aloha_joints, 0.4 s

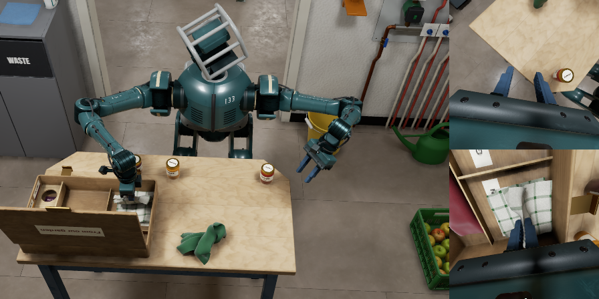R joints 114 50 -105 91 107 -96 127, 481 -280 87, -5 0 -100, -100 -3 5, 6. L joints 108 76 -78 100 117 -90 -29, 437 328 191, 27 -46 -85, -87 -50 0, 40. Torso joints 254. Base. Camera 1552 27 1586, -66 1 -75, -2 100 3
[1.892, 1.326, -1.369, 1.743, 2.047, -1.574, -0.502, 0.36, 1.985, 0.874, -1.826, 1.583, 1.868, -1.676, 2.223, 0.06, 0.254, 0.000, 0.000, 0.000]

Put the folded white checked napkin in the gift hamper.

[1.892, 1.326, -1.369, 1.743, 2.047, -1.574, -0.503, 0.36, 1.928, 0.800, -1.835, 1.464, 1.874, -1.687, 2.159, 0.07, 0.254, 0.000, 0.000, 0.000]
